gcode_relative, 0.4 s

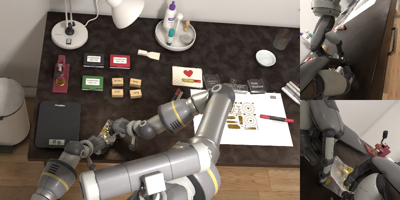R 556 -263 772, 18 4 -98, 96 22 19, 8, tips 12 31 102, 17 54 106, 3 50 105, -11 49 103, -23 51 92. L 546 -169 759, 0 -15 -99, -4 99 -15, 0, tips 27 -66 79, 25 -92 102, 4 -34 54, -8 -32 50, -18 -32 46. Camera -20 426 2360, 31 -48 -82, -72 -68 12

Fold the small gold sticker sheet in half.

T1 G91 G1 X-0.1 Y0.4 Z0.1 A0.0 B0.4 C0.2 S4.6
T1 M100 (thumb) -0.5 5.6 -0.4
T1 M100 (index) 0.0 -3.2 -0.8
T1 M100 (ring) 0.0 -3.8 0.0
T1 M100 (little) 0.0 -3.5 0.0
T2 G91 G1 X0.0 Y0.1 Z0.0
